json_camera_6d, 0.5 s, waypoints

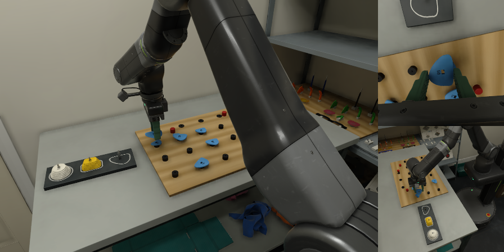R -113 20 815, 2 85 52, -31 -49 81, 43. Base. Camera 519, -2 -85 -52
{"arm": {"position": [-0.113, 0.020, 0.815], "rotation": [-0.949, 0.179, -0.258, -0.314, -0.491, 0.813], "gripper": 0.043}, "base": [0.000, 0.000, 0.000]}

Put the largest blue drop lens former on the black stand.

{"arm": {"position": [-0.210, 0.053, 0.775], "rotation": [-0.933, 0.199, -0.300, -0.360, -0.481, 0.799], "gripper": 0.038}, "base": [0.000, 0.000, 0.000]}
